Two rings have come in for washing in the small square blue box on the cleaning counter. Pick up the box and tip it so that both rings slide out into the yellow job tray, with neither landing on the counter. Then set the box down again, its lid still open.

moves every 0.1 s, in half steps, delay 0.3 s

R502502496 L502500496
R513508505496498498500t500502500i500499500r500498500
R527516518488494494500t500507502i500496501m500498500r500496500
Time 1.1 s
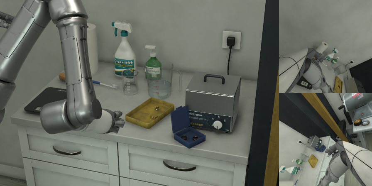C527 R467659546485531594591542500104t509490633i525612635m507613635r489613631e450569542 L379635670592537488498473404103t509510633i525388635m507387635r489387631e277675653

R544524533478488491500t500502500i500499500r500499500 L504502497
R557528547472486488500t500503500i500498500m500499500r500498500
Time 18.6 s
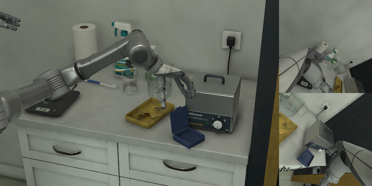C527 R527688610521594473580499560104t509491633i525611635m507611636r489612631e424672610 L379635670592537488498473404103t509510633i525388635m507387635r489387631e277675653

hold
hold
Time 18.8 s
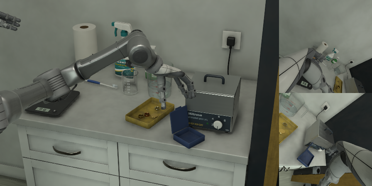C527 R527688610521594473580499560104t509491633i525611635m507611636r489612631e424672610 L379635670592537488498473404103t509510633i525388635m507387635r489387631e277675653

hold
hold
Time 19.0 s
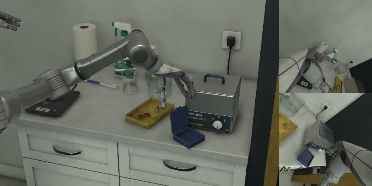C527 R527688610521594473580499560104t509491633i525611635m507611636r489612631e424672610 L379635670592537488498473404103t509510633i525388635m507387635r489387631e277675653

done
